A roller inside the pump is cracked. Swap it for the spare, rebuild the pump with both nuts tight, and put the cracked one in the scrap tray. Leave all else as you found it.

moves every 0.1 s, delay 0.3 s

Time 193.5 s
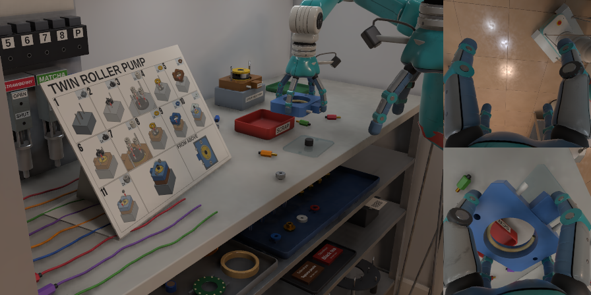C522 R549592572500600500442500419119t500434624i564500625m500566624r437500625e593522626 L567555409501600500482500598126t500573623i573500623m500427623r427500623e615529363

R481482545
R482484545
R482485545
R481485546e502497500
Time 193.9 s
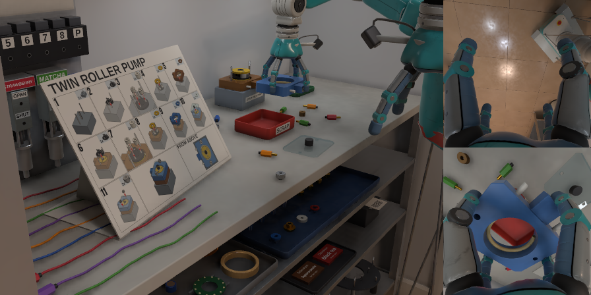C522 R541585591500600500442500419119t500434624i564500625m500566624r437500625e600522630 L567555409501600500482500598126t500573623i573500623m500427623r427500623e615529363

R481485547
R481486546
R481489546
R481489546
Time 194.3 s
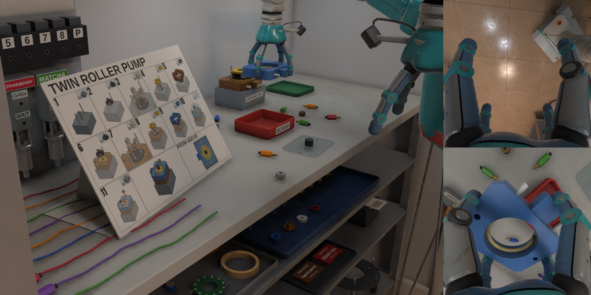C522 R532579611500600499442500419119t500434624i564500625m500566624r437500625e601521631 L567555409501600500482500598126t500573623i573500623m500427623r427500623e615529363

R481491546
R482494545
R484499541
R487504533
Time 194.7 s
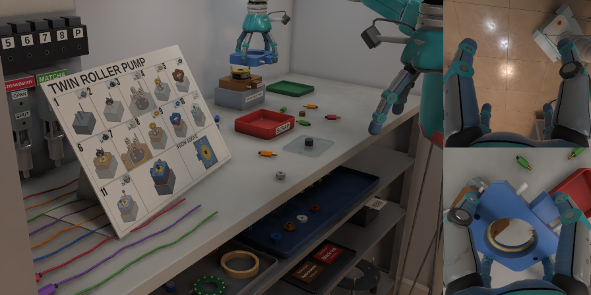C522 R524575632500600499442499419119t500434624i564500625m500566624r437500625e595523628 L567555409501600500482500598126t500573623i573500623m500427623r427500623e615529363

R492509519e484505491
R497512508
R500507502i464500501m500460501r536500500
hold
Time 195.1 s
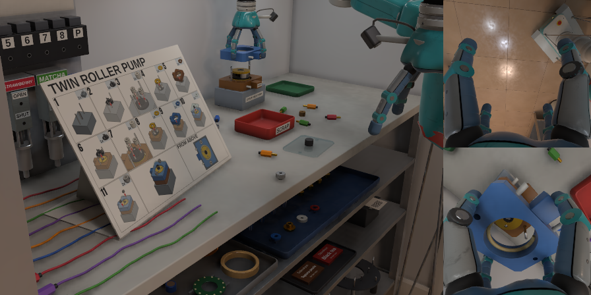C522 R518578646500600499442499419119t500434624i564500625m500566624r437500625e586526624 L567555409501600500482501598126t500573623i573500623m500427623r427500623e615529363

hold
hold
hold
R500499500
R500500500
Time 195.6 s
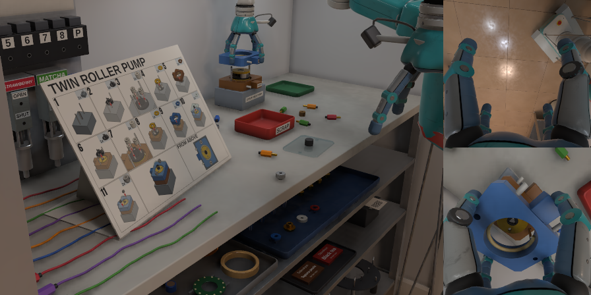C522 R518580646500600500442500419119t500434624i564500625m500566624r437500625e586526624 L567555409501600500482500598126t500573623i573500623m500427623r427500623e615529363

R500502500
R501503500
R501504500
R501503500
hold
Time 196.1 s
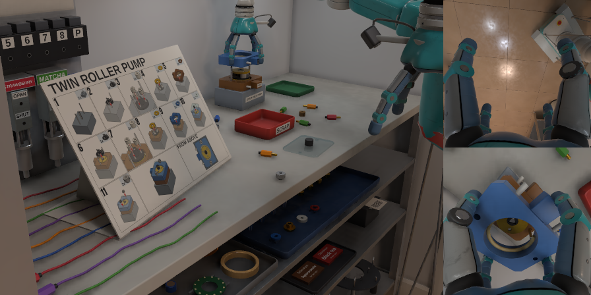C522 R517581646500600500442500419119t500434624i564500625m500566624r437500625e586527623 L567555409501600500482500598126t500573623i573500623m500427623r427500623e615529363

hold
hold
R501507500
R501515500
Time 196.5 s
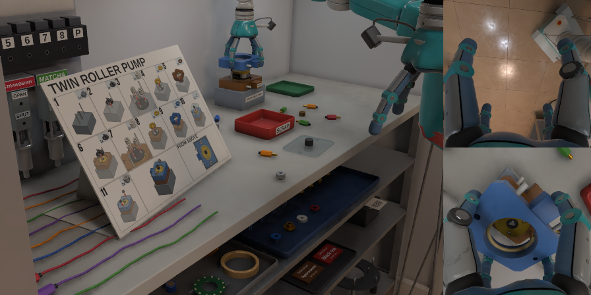C522 R517583646500600500442500419119t500433624i564500624m500566624r437500625e586527624 L567555409501600500482500598126t500573623i573500623m500427623r427500623e615529363

R500519500
R500518499
R501513499
R500508500
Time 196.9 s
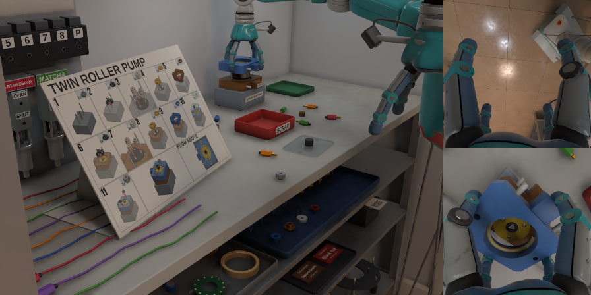C522 R517588646500600500442500419119t500433624i564500624m500566624r437500625e586529624 L567555409501600500482500598126t500573623i573500623m500427623r427500623e615529363

R500502500
hold
hold
R500501500t500513502i482500502m500480503r518500502
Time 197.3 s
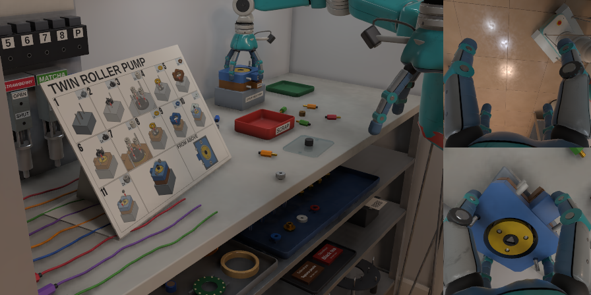C522 R517593646500600500442500419119t500433624i564500624m500566624r437500625e586531625 L567555409501600500482500598126t500573623i573500623m500427623r427500623e615529363

Rt500501500i500500501m500500501r500500501
Rt500499500i501500500m500501500r499500500
Rt500498500i502500500m500502500r498500500
R501501500t500497501i502500501r497500501
hold
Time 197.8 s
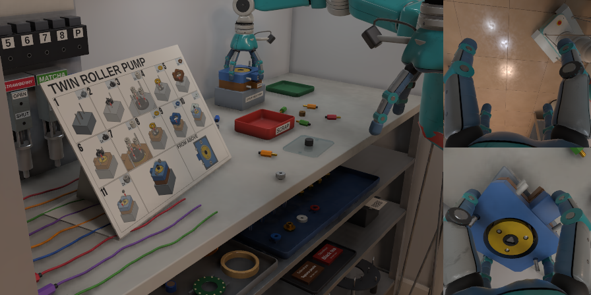C522 R517593646500600500442499419123t500431623i567500624m500568624r435500625e585531625 L567555409501600500482500598126t500573623i573500623m500427623r427500623e615529363

Rm500500501
Rr501500500
hold
Rm500498501
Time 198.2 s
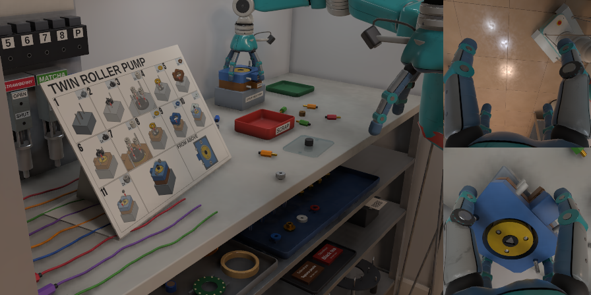C522 R517594646500600500442500419126t500427623i569500625m500571624r431500625e586531625 L567555409501600500482500598126t500573623i573500623m500427623r427500623e615529363

Rt500502501m500497501
hold
Rm500496502
R501496500t500503501
R501490500
R501484500m500495501
R500478500
R500475501t500507499i496500498m500504498r505500499
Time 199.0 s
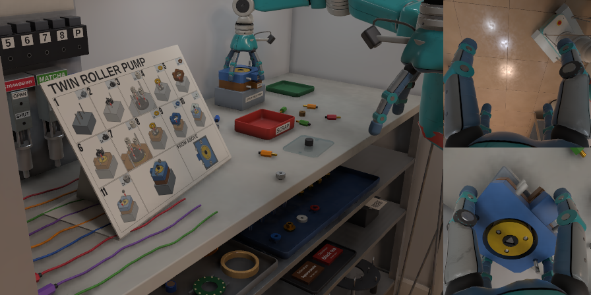C522 R517593646500600500442500419126t500428624i569500625m500570625r432500625e586531625 L567555409501600500482500598126t500573623i573500623m500427623r427500623e615529363

R500475501t500510498i492500498r508500498
R501478499i493500498m500506498r508500498
R502481496t500508499i492500499r509500499
R505486491t500507500i490500499r511500499
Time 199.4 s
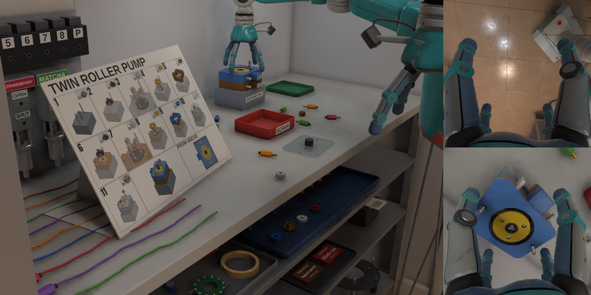C522 R517584646500600500442500419121t500434625i565500625m500568625r435500625e586528624 L567555409501600500482500598126t500573623i573500623m500427623r427500623e615529363

R508490484t500506500i489500500r512500500e513489505
R511494476t500505500i488500500r512500500
R513497471t500505500i488500500r513500500
R514500469t500505500i488500500r512500500
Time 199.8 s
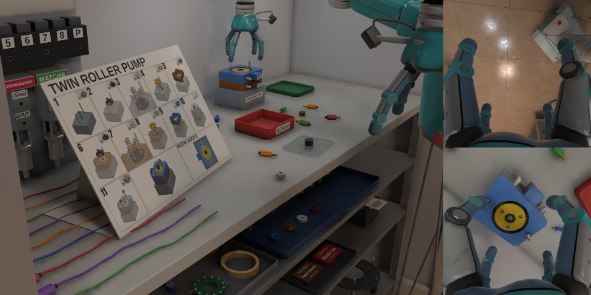C522 R518577644500600500442500419114t500444623i554500623m500572624r447500623e589524625 L567555409501600500482500598126t500573623i573500623m500427623r427500623e615529363

R514502468t500505500i488500500r512500500
R514503467t500506500i488500500r512500500
R514504467t500506500i488500500r512500500
R514505469t500506500i489500500r505500500
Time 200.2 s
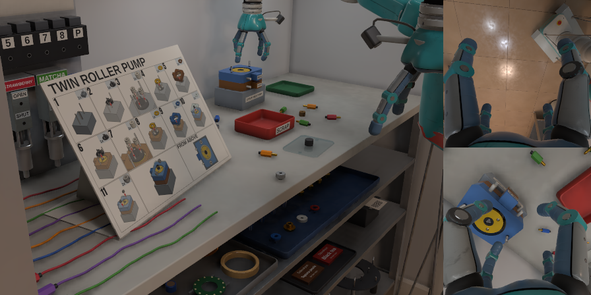C522 R524577631500600500442500419108t500451623i541500623m500572624r461500623e597522629 L567555409501600500482501598126t500573623i573500623m500427623r427500623e615529363

R514505468t500507500i495500500r505500500
R514506468t500511500i496500500r504500500
R513506468t500512500r503500500
R513507469t500512500i498500500
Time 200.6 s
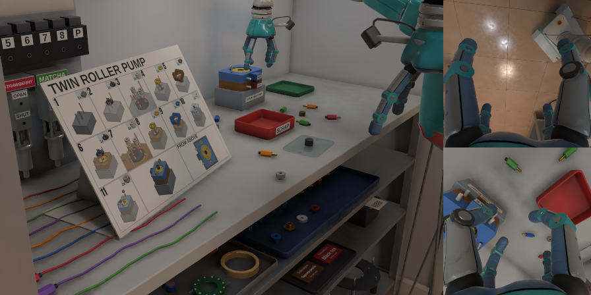C522 R530579617500600500442500419101t500458623i527500623m500572624r472500623e601522631 L567555409501600500482500598126t500573623i573500623m500427623r427500623e615529363

R514508469t500503499i493500498m500492502r506500498
R514508469t500510496i481500492m500475504r518500492
R514508468t500504500i501500500m500494499r499500500
R514508468t500502501i506500502m500495497e494496496
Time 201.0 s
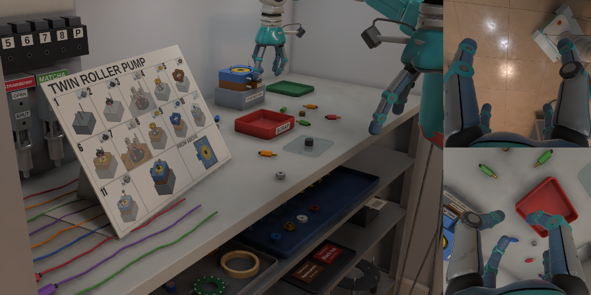C522 R535583603500600500442500419087t500472623i525500623m500572624r476500623e601522631 L567555409501600500482500598126t500573623i573500623m500427623r427500623e615529363

R513509469t500499502m500499497
R513509469m500493499
R514510469m500490500
R513510469m500489499
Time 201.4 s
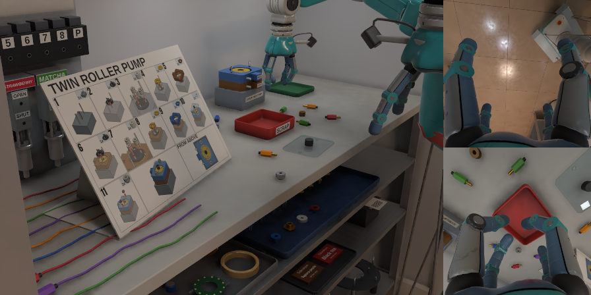C522 R541587589500600500442500419070t500476623i521500622m500559624r478500622e598521629 L567555409501600500482500598126t500573623i573500623m500427623r427500623e615529363

R513511470m500489499
R514511470m500489499
R514512470m500488500
R513513470m500488500
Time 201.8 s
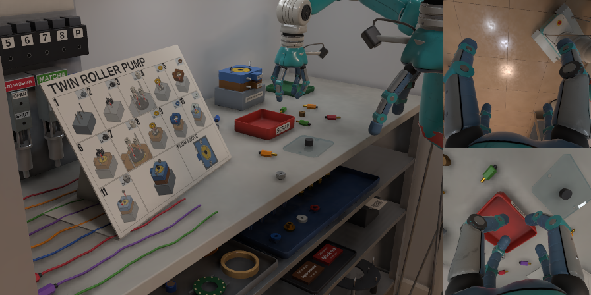C522 R546592575500600500442500419058t500476623i524500623m500548623r476500623e593521626 L567555409501600500482500598126t500573623i573500623m500427623r427500623e615529363

R512514472m500488500e480500485
R511515475m500489500e481500485
R510515479t500507498i490500497m500492498r510500497
R507513485t500516493i478500490m500482493r522500490
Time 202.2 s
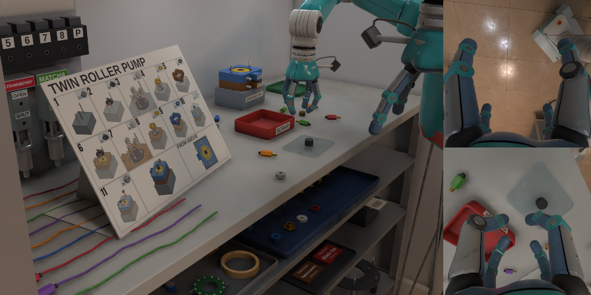C522 R552598562500600500442500419045t500476623i524500623m500534623r476500623e584522621 L567555409501600500482500598126t500573623i573500623m500427623r427500623e615529363

R505511492t500501500i499500500m500499500r501500500
R503507497t500493502i509500503m500501502r491500503
Rt500490504
Rm500502502
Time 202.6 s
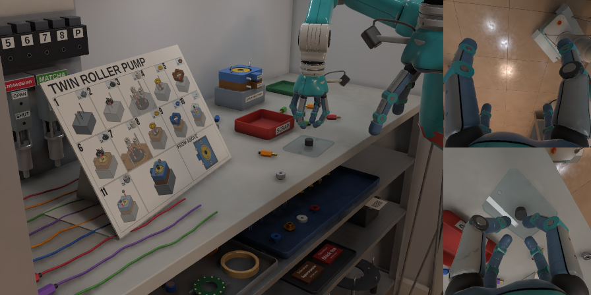C522 R555604554500600500442500419020t500486619i511500618m500520619r488500618e578524616 L567555409501600500482500598126t500573623i573500623m500427623r427500623e615529363

R500499500r497500501
hold
R501502500500499500500
R502507500
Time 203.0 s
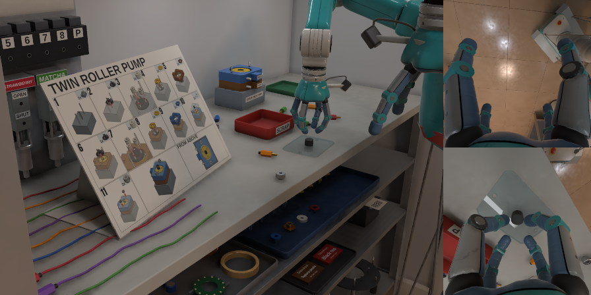C522 R556606553500600500442500419034t500476623i523500623m500524623r476500623e578524616 L567555409501600500482500598126t500573623i573500623m500427623r427500623e615529363

R502512500
R501515500
R500514500
R501512501
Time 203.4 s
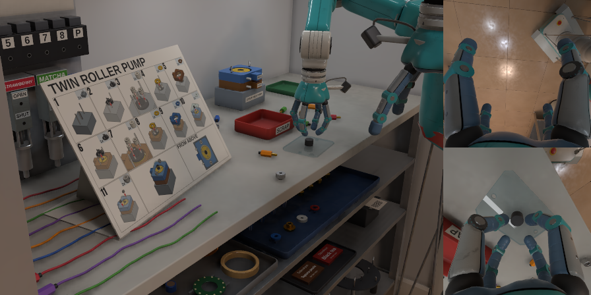C522 R556608553500600500442500418035t500476623i524500623m500524623r476500623e577526615 L567555409501600500482500598126t500573623i573500623m500427623r427500623e615529363

R501507501
R501502500
hold
hold
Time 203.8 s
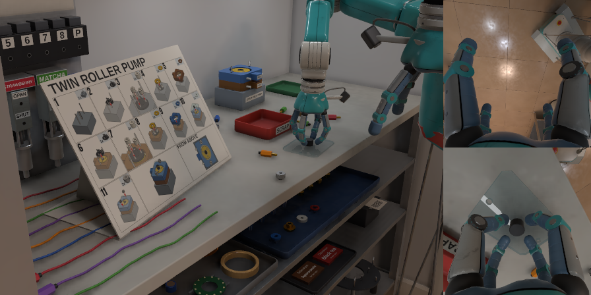C522 R556615554500600500442500418035t500476623i524500623m500524623r476500623e575528614 L567555409501600500482500598126t500573623i573500623m500427623r427500623e615529363

Rt500509500i492500500m500491500r508500500
Rt500504499i496500499m500496499r504500499
Rt500511495i484500493m500484493r515500493
Rt500505500i495500500m500494500r505500500
